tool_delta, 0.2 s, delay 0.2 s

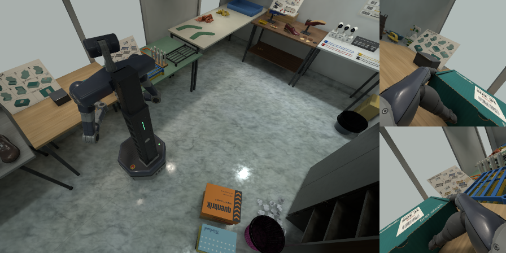R -694 1141 1284, -88 30 36, 29 -25 92, 96, tips 15 -12 123, 18 117 119, 3 110 124, -13 107 122, -28 104 102. L -826 1142 1161, -29 30 91, 94 25 22, 96, tips 15 13 123, 18 -116 120, 3 -110 124, -12 -106 122, -28 -104 102. Base. Camera 1976, 4 80 59, 100 -5 0

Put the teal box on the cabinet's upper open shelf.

R506486506502499497494t500508502i505478509m501495501r500493500l500496503 L506516508497500503493t500491501i504517506m502505501r500506500l500504503 B500500500
